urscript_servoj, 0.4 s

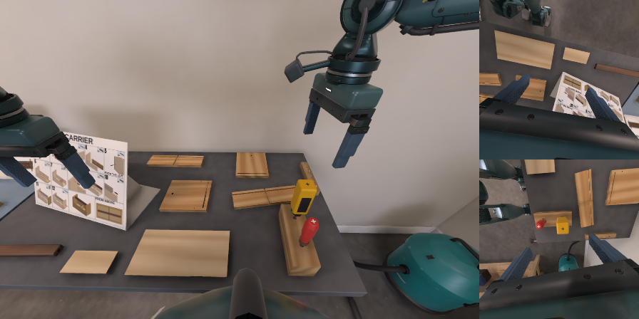R joints 142 34 -124 103 -49 83 -47, 413 -156 362, 0 0 -100, 98 18 0, 110. L joints 102 81 -74 120 106 -113 43, 330 360 320, 0 0 -100, 0 100 0, 109. Torso joints 434. Base. Head 2 39. Camera 115 3 553, 78 3 -63, 4 -100 0
servoj([2.4837, 0.5889, -2.1594, 1.7940, -0.8618, 1.4516, -0.8199]) # right
rq_move(0) # right
servoj([1.7806, 1.4146, -1.2964, 2.0971, 1.8577, -1.9650, 0.7446]) # left
rq_move(2) # left
set_torso([0.434])
set_base([0.000, 0.000, 0.0000])
set_head([0.0355, 0.6770])

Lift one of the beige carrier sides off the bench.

servoj([2.4242, 0.5287, -2.1540, 1.7477, -0.8768, 1.4135, -0.8105]) # right
rq_move(12) # right
servoj([1.7519, 1.3451, -1.3061, 2.0856, 1.8362, -1.9305, 0.6705]) # left
rq_move(70) # left
set_base([0.000, 0.000, 0.0001])
